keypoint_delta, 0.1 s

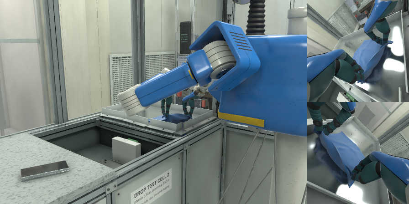R 190 383 1408, 2 100 -2, -68 2 73, 0, tips 16 37 125, 22 51 126, 6 52 126. L 66 350 1321, 0 100 -3, 17 -3 -98, 0, tips 13 -34 124, 21 -47 124, 3 -46 124. Base. Camera 418, 0 21 98, 100 1 0

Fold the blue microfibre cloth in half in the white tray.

R484485520513497486514500486t504535482i496478488m499488493 L487491520500499493500501493t507465484i497522488m503510494 B500500500
